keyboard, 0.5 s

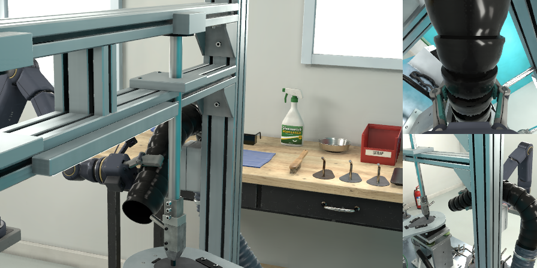R -71 416 1351, 92 -10 -39, -31 -81 -51, 71. Camera 1660, 1 23 97, 100 -2 0

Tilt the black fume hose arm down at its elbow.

> r7 s4 k2 q1 j1 x6
